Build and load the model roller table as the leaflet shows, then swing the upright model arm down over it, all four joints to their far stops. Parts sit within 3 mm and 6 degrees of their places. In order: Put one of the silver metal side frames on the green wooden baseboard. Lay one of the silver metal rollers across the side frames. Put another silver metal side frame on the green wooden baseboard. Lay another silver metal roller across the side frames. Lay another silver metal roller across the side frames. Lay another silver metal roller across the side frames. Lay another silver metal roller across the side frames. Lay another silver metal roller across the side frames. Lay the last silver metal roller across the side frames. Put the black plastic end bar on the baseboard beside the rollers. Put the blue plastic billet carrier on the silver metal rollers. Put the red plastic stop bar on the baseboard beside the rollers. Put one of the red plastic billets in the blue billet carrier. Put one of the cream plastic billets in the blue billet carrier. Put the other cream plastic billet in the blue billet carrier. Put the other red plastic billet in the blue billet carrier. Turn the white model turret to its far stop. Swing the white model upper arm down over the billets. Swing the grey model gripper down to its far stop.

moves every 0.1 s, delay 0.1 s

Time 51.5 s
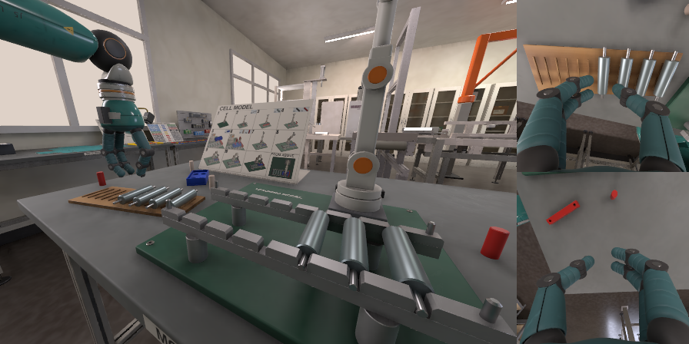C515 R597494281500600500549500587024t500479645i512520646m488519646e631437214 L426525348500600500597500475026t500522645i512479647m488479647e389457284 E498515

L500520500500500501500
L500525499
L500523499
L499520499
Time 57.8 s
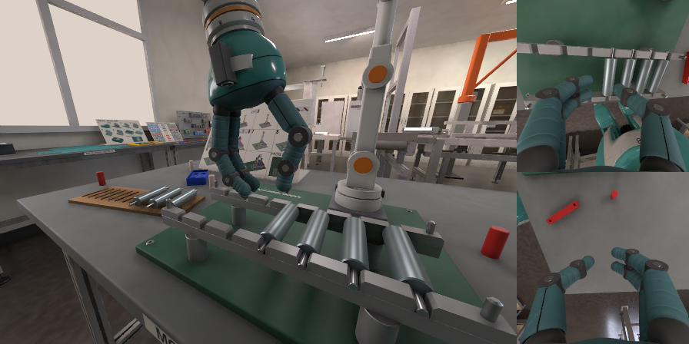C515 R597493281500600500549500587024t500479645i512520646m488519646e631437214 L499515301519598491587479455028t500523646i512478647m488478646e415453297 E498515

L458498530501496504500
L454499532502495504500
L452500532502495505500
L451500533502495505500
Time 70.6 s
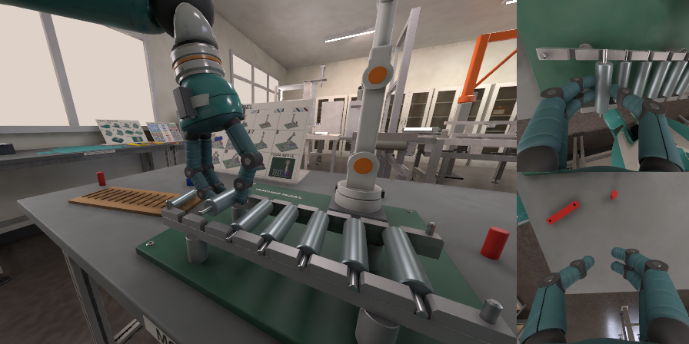C515 R597494281500600500549500587024t500479645i512520646m488519646e631437214 L489523306521597488585476453016t500517644i512484646m488484646e405457294 E498515

L500505499
L500505500
L500505500
L500505500
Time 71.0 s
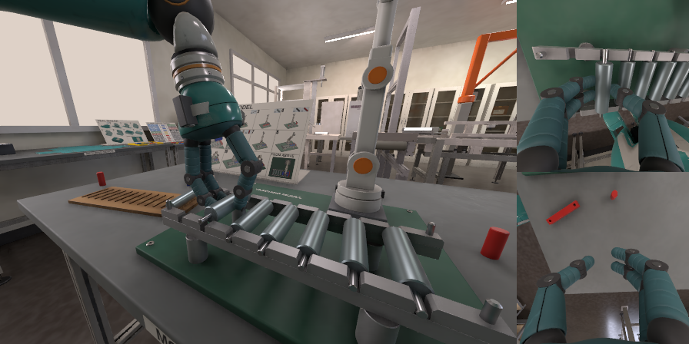C515 R597494281500600500549500587024t500479645i512520646m488519646e631437214 L489526306521597489585476454016t500517644i512484646m488484646e405459294 E498515

L500505500
L500504500
L500503500
hold
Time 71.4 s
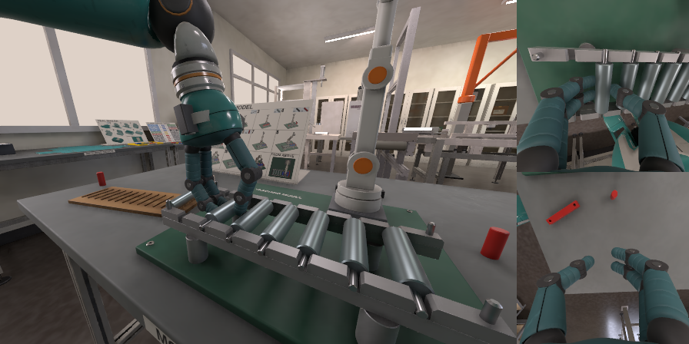C515 R597494281500600500549500587024t500479645i512520646m488519646e631437214 L489528306521597489585476454016t500517644i512484646m488484646e405460294 E498515

hold
R499500502t500499500i500501500m500502500 Lt500485494
R496500509 Lt500493498i500507498m500506498
R493500519500499500500 L499501501t500501500i500499500m500499500
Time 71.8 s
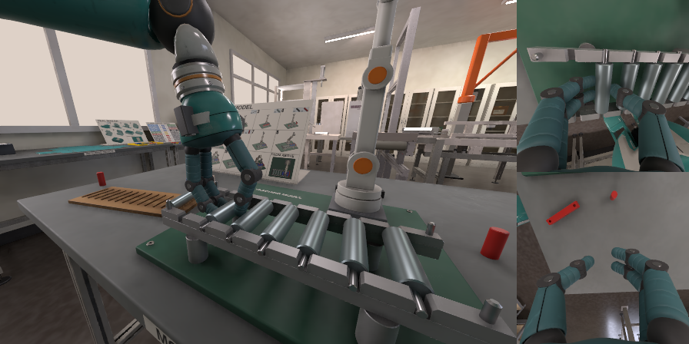C515 R597494282500600500549500587025t500479645i512521646m488520646e631437214 L489528306521597489585476454016t500517644i512484646m488484646e405460294 E498515

R488501532500498500500 L498501502t500501500i500498500m500498500
R482501544501498499500 L498498502t500502500i500497500m500497500
R478503553501498499500 L499493501t500503500i500496500m500496500
R476505557501498500500 L499487501
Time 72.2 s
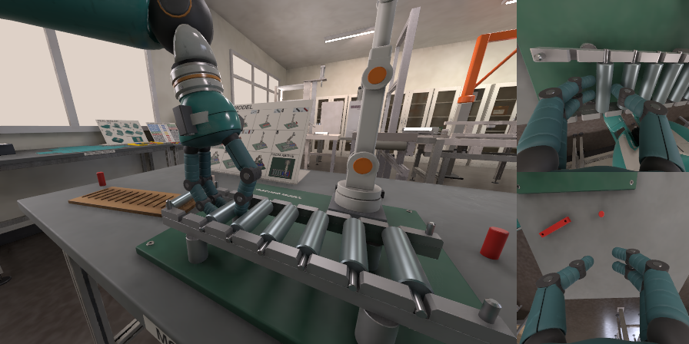C515 R591494297501600501546499589026t500478645i512521647m488521646e633442232 L488527306521597489585476454022t500520645i512481646m488481646e404460294 E498515

R475509558502497500500 L498483502500499500500i500497500e500488498
R474513557502497499500e480524561 L496481505501498501500t500499500i500501500m500501500
R475518555502497499500 L490477511501497503500t500499500i500501500m500501500
R477521554502497499500 L482474519502495505500t500500501i500501500
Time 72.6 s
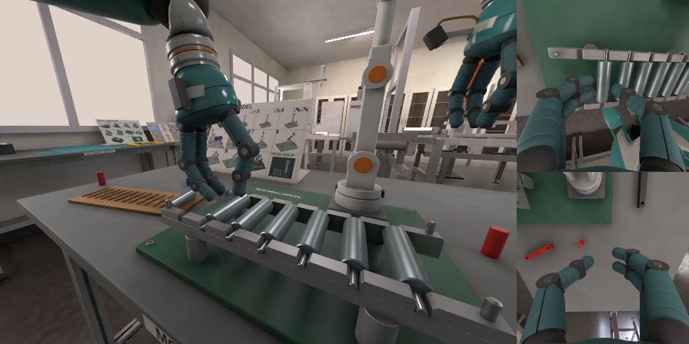C515 R580498322501600502543498590026t500478645i512521647m488521646e628454262 L487520308520597490586477455025t500521645i512479646m488479646e404455293 E498515

R479528551502498499500 L472483530502494506500t500501500
R480533549502498499500 L464495538502493507500t500501500
R482538547502497499500 L459504542502492507500m500499501
R483540544502497499500 L459510543503492508500e496502498
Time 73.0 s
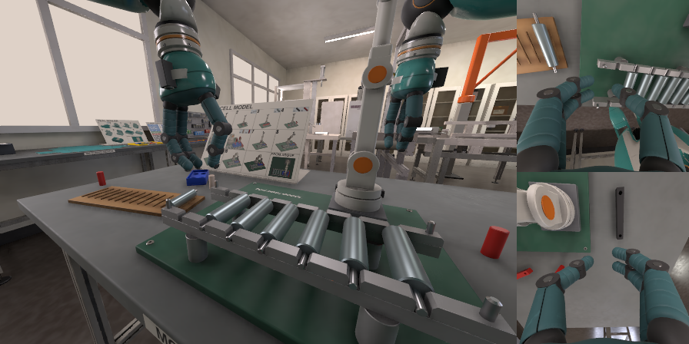C515 R571511344501600503540497592026t500478645i512521647m488521646e616463281 L474514322512599494592487463025t500522645i512480646m488480646e401451291 E498515

R487538535502498499500 L464518539503493508500e500505501
R491531526502498500500 L471523532503493507500e501507502
R496518514 L480522521503495505500
L488515513502497503500
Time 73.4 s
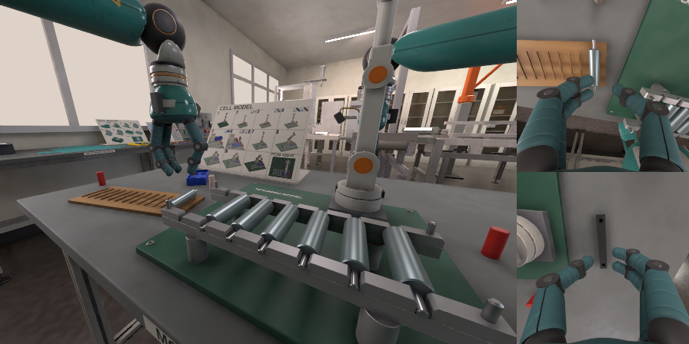C515 R566526358502600504537496593026t500478645i512521647m488521646e604472291 L459522337502600498596497473026t500522645i512480646m488478647e400454291 E498515

L495507506
R501500500501500500500
hold
hold
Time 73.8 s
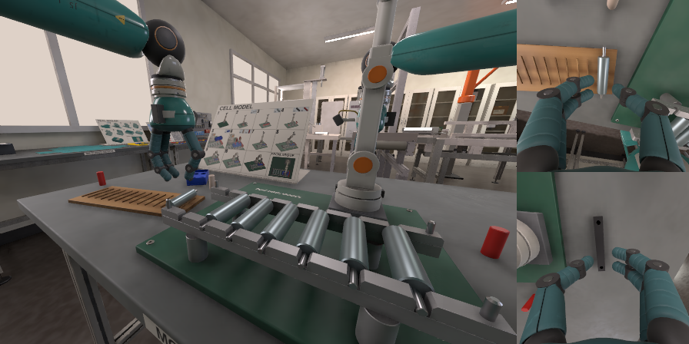C515 R566526358502600505537495593026t500478645i512521647m488521646e604472291 L457525340501600500597499475026t500522645i512480646m488478647e401455292 E498515

hold
R499510500 L500510500
R498520500 L499520500
R498524500 L500524500500500501500
R499521500e500506499 L501522500
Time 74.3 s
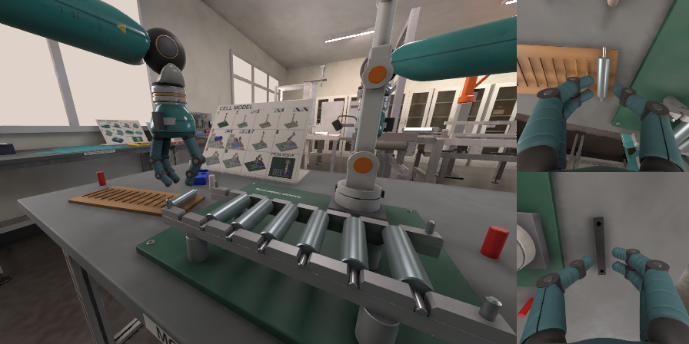C515 R565530358502600505537495593026t500478645i512521647m488521646e604475291 L457529340501600500597499475026t500522645i512480646m488478647e401458292 E498515

R499519499 L501519499
R499515500t500503500i500496500m500496500 L500515499t500496500i500503500m500505499
R500510500i500495500 L499510500t500495500i500504500m500506499
Rt500504500m500496500 Li500504500m500505500
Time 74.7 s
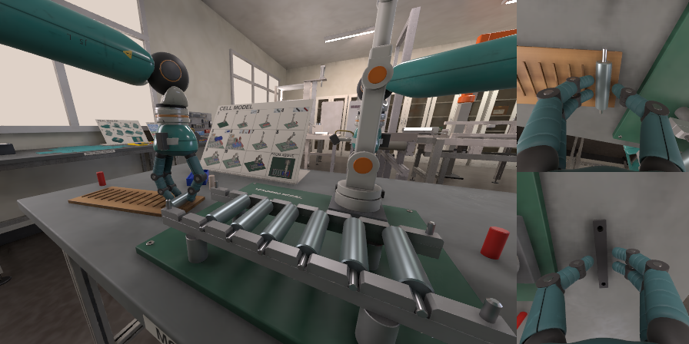C515 R565539358502600505537495593025t500478645i512521647m488521646e603478291 L457537339500600500597500475025t500521645i512480646m488479647e401462293 E498515

R500501500t500504501i500495500m500496500 L500501500t500494498i500504499m500505499
R500501500i500495500m500496500 L500502500t500486494i500510496m500510496
R500502500t500504500m500496500 L500501500t500480491i500515494m500515494
R500502501t500505498i500496499m500496499 L499500500t500485493i500511495m500512495
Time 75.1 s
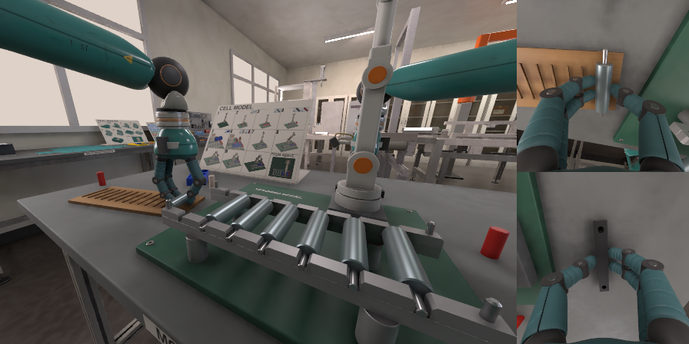C515 R565540358502600505537494593015t500483646i512515647m488516646e603478291 L457539340500600500597500475017t500518645i512483646m488483646e401462293 E498515

R500501501t500515493i500488495m500489496 Lt500485493i500512496m500512495
R500499501t500523488i500482491m500483492 L500498501t500484493m500513495
R500497500500498500500t500521489i500483492m500485493 L501493501t500483492i500513495
R500494500500496500500t500520491m500485494 L502486500t500482492i500514495m500514494
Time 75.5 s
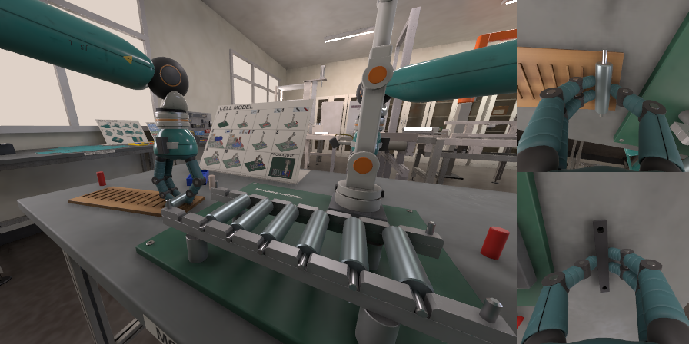C515 R565540358502600505537495593011t500486644i512513646m488513646e603478291 L457538340500600500597500475016t500517644i512483646m488484646e401462293 E498515

R500492500501490500500t500520490i500483493m500484493 L503479496500501498500
R500492500501483500500t500521490 L505473493499503497500
R500492500500477500500 L508464489498505496500
R500491500499472500500 L511455486498507494500
